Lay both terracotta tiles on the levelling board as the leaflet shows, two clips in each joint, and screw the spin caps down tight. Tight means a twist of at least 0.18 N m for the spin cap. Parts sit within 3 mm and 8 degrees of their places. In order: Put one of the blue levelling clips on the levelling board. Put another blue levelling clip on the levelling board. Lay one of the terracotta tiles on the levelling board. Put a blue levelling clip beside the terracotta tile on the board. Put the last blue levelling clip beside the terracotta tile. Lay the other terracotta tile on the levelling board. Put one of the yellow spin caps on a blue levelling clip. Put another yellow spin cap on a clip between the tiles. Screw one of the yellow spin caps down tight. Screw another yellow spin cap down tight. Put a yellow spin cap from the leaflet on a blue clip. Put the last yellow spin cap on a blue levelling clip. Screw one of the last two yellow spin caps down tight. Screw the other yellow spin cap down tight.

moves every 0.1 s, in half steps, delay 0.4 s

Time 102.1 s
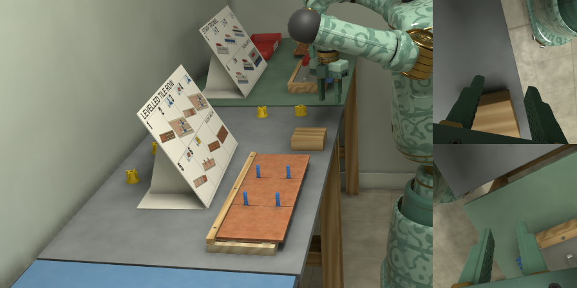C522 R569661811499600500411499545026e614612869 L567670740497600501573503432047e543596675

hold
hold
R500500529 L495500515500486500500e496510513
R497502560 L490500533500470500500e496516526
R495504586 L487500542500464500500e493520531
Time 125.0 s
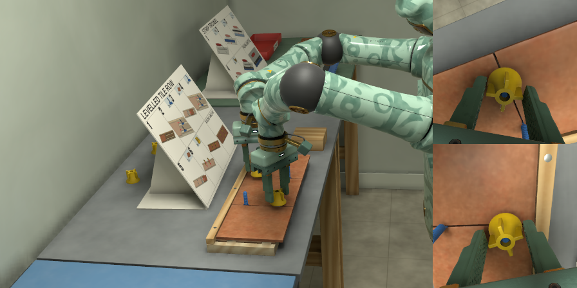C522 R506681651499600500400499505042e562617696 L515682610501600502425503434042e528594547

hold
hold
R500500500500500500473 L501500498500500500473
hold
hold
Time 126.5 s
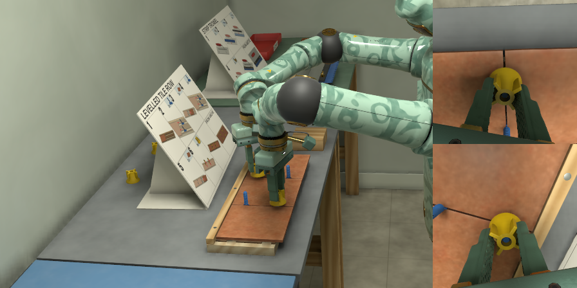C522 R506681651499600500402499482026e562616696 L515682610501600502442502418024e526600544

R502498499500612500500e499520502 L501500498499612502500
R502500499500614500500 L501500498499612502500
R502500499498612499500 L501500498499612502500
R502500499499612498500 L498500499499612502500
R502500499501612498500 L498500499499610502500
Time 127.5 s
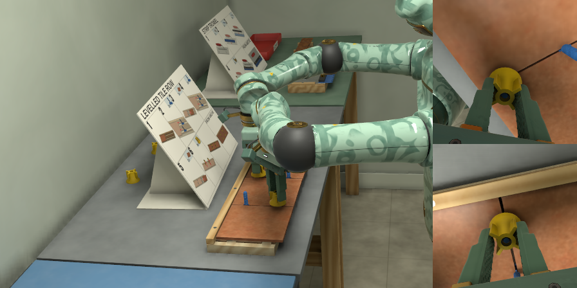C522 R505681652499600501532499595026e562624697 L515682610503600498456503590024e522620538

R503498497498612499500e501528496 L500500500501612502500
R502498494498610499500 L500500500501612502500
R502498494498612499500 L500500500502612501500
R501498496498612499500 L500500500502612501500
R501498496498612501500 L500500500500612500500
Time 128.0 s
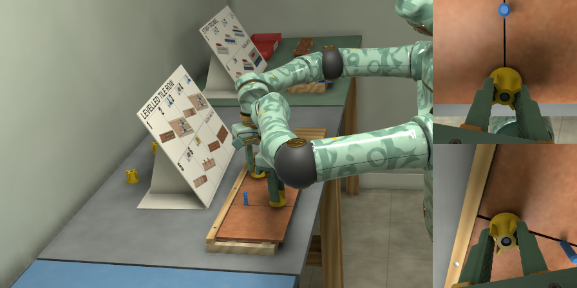C522 R506682653500600501598500520026e563629698 L515682610500600497556502583024e522629538

R501498496498604501500 L500500500499604502500
R499498496498564501500 L500500500502566501500
R499498496498524501500 L500500500502524501500
hold
hold
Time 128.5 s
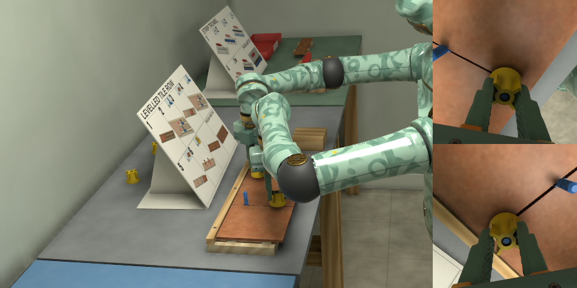C522 R506682653501600501567500426026e563635696 L516682610498600498600502495024e523637538

R499498496500498500516 L500500500500500500518
hold
hold
L502498501
R502500499499492502500 L502498501500492500500
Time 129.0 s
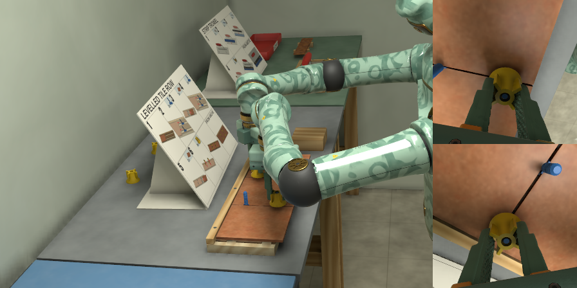C522 R506682653501600500551500414029e563637696 L515682610498600499597502476024e524639539

R502500499500456500500 L502498501500456500500
R502498501500416500500 L502498499500418500500
R500496500500398500500 L501498498499398502500
R500498500500394500500 L502498501499394502500
R500498500500394500500 L502498501502394501500
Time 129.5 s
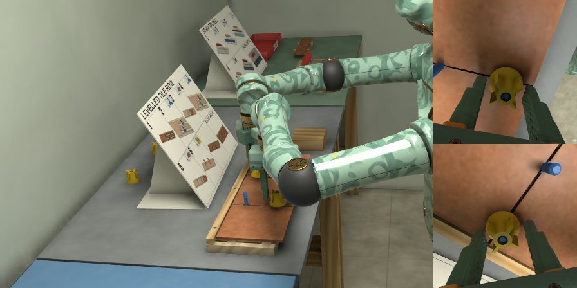C522 R506682652500600500557500418042e563637696 L515682610498600499598502481042e524639539

R502498501500394500500 L500498500502394501500
R502498499500394500500 L501498498500394500500
R502498501500396500500 L502498499500396500500
R500498500500396500500 L502500501500396500500
R500498500500394500500e499488502 L502500501500394500500
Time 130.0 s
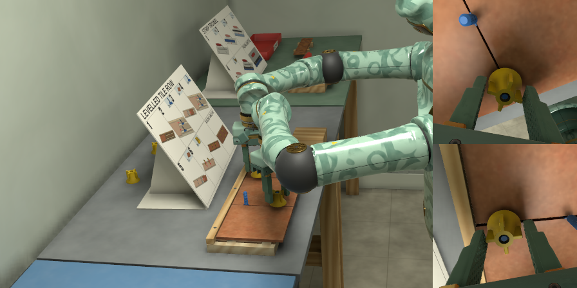C522 R506682652501600500600499498042e563631697 L515682610499600498573503569042e523631538

R502498501500394500500 L502498501500394500500
R502498501500394500500 L500498500500394500500
R501498498500394500500 L500496500500394500500
R501498498500394500500 L502498499500394500500
R500498500500396500500 L502498499500396500500
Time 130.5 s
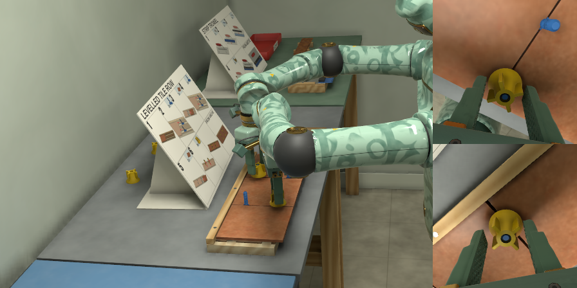C522 R506682652500600501557499582042e562626697 L515682610501600497484503599042e522623538

R502500501500394500500 L502498501500396500500
R502500501500394500500 L500498500500394500500
R502498501500394500500 L500498500500394500500
R500498500500396500500 L502498501500396500500
R500498500500396500500 L502498501500396500500
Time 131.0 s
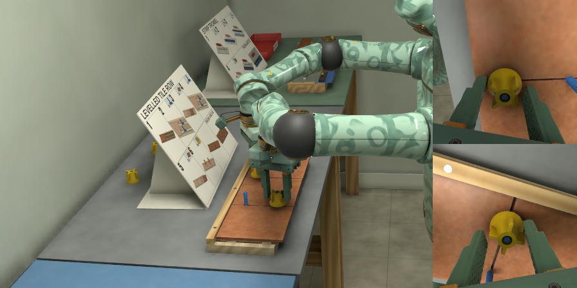C522 R506681652500600501464499593042e562622697 L515682610503600500409503541042e523614539

R502498501500394500500 L500500500500394500500
R502498499500394500500 L501500498500394500500
R501500498500394500500 L502498499500394500500
R501498498500402500500 L502496501500402500500
R502498501500438500500 L502498501500438500500
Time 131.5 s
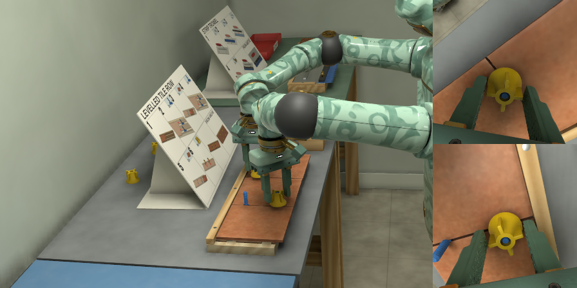C522 R506682652499600500402499522042e562618696 L514682610502600502415502447042e524606542

R502498501500476500500
L501500498
R501500498500502500473 L501498498500500500473
hold
hold
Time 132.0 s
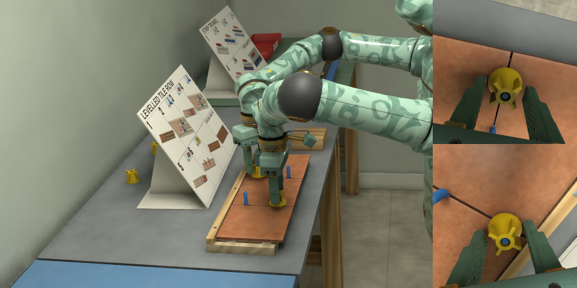C522 R506682652499600500415499448042e562615696 L515682609500600502476502403042e527598545

L500500500
R500498500500508500500 L500500500500508500500
R500498500500544500500 L500500500500546500500
R500500500500586500500e499516502 L500500500502586501500
R500500500500606500500 L500500500502606501500
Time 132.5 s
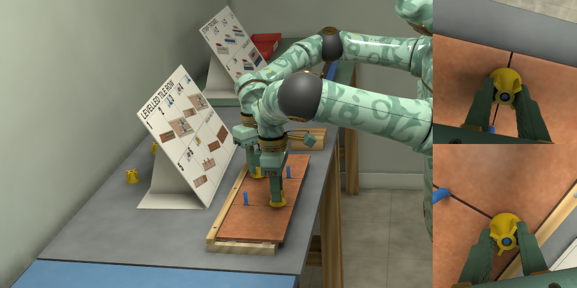C522 R506682652499600499415499448026e562615696 L515682609500600502476502403024e527598545

R500500500500610500500 L500500500499610502500
R502500501500612500500 L500500500499610502500
R502500501500610500500 L500500500500610500500
R502500501500610500500 L500500500500610500500
R502500499500610500500 L500500500500610500500
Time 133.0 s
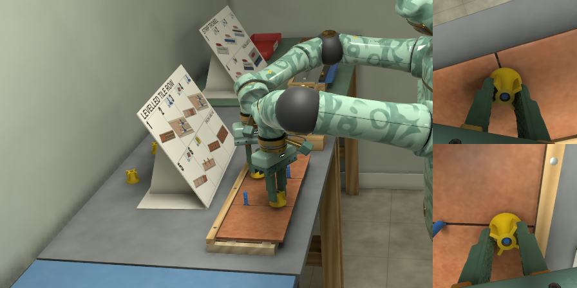C522 R506682651499600500400499498026e562617696 L515682609501600503430503428024e525604542

R502500499500610500500 L501500498500610500500e496528493
R502500499500610500500 L501500498502610501500
R504500499498610499500 L501500498501610502500
R504500499498610499500 L500500500499610502500
R504500499499610498500 L500500500499610502500
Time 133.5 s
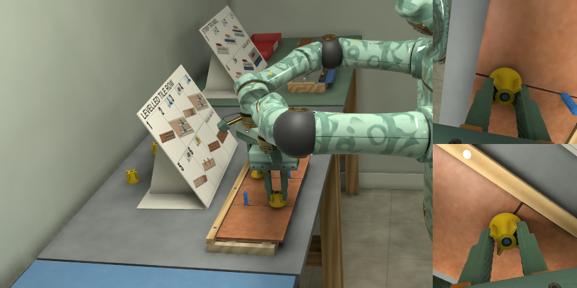C522 R506682652499600501455499589026e562621697 L514682610503600500405503532024e523614540

R503500497499610498500 L501500498500610500500
R503500497499612498500e501526498 L501500498500612500500
R505500497498612499500 L501500498499612502500
R503500497498610499500 L501500498499610502500
R504500495498610499500 L500500500500610500500
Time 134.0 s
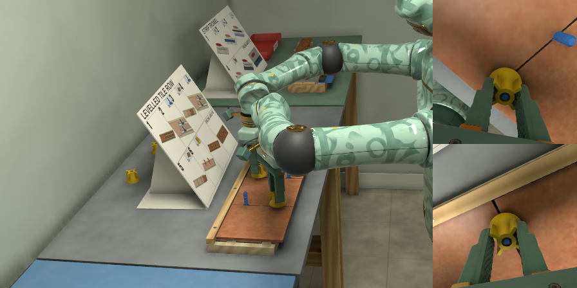C522 R505682652499600501553499585026e562625698 L515683610502600498478503598024e522622538

R504500495498610499500 L500500500500610500500
R502500494498610499500 L501500498502610501500
R502500494496610499500 L500500500502610501500
R502500494498610501500 L500500500500610500500
R501500496498610501500 L500500500499610502500
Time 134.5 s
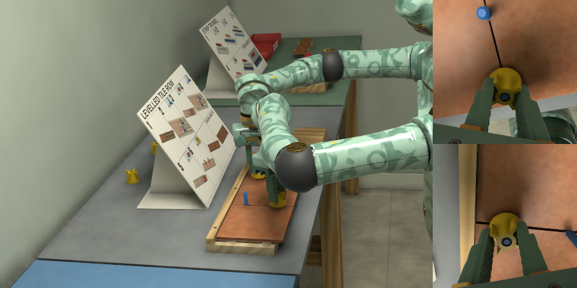C522 R506682653500600501600500499026e563630697 L515683610500600497572502569024e523631538

R499500496498602499500 L500500500502602501500
R499500496498564499500 L500500500502564501500
L500500500500524500500
hold
R499500496499500502500
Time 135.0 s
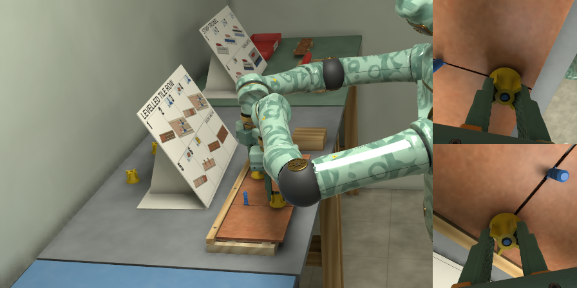C522 R507682653501600500551500414026e563636697 L516683610497600499597502475024e524639539

hold
hold
R499500496498498501516 L500498500502500501518
hold
hold
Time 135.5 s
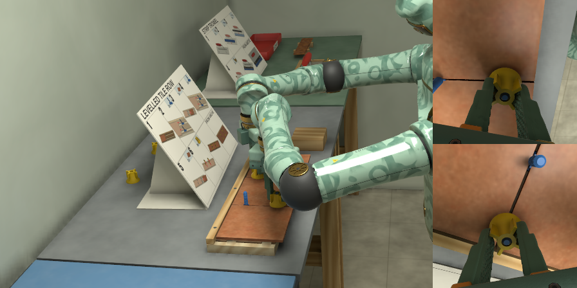C522 R507682652501600500533500406026e563637696 L515683610498600500590502457024e524642539

hold
R502498501500492500500 L502500499499492502500
R500498500500456500500 L502500499500456500500
R500498500500416500500 L500498500500418500500
R501498498500398500500 L500498500500398500500
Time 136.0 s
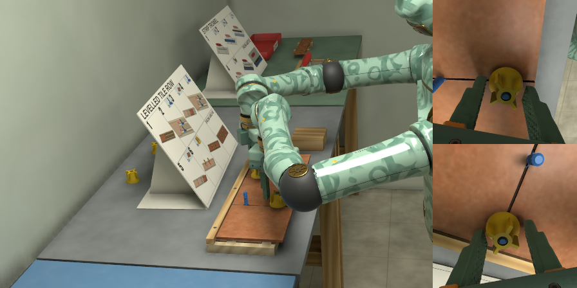C522 R506682652500600499534499406042e563638696 L515683610498600501590502457042e524642539

R502498501500396500500e499484504 L502498501500396500500
R502498501500394500500 L502498501500396500500
R500498500500394500500 L502498501500394500500
R500498500499394502500 L500498500500394500500
R502498501499394502500 L501498498500394500500
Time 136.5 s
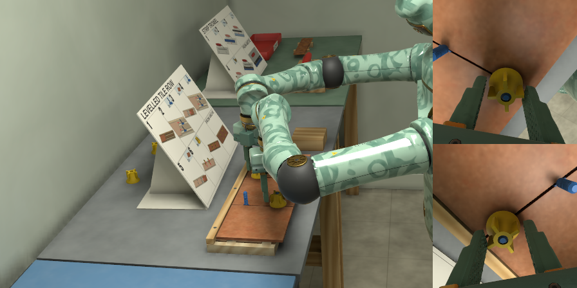C522 R506682652501600500582499442042e563634697 L515683610497600499599503516042e523637538

R502498501500396500500 L502498499500394500500
R500498500500396500500 L502500499500394500500
R501498498500394500500 L502500501500396500500
R502498501500394500500 L502498501500396500500
R502498501499394502500 L500498500500394500500
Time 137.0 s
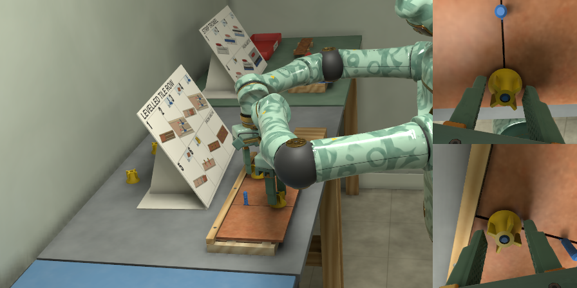C522 R506682652501600500596499527042e563629698 L515683610500600497550503587042e522629538

R502500501499394502500 L500498500500394500500
R500498500500394500500 L500498500500394500500
R501498498500394500500 L502498499500394500500
R501498498500396500500 L502498499500396500500
R500498500500396500500 L502498499500396500500
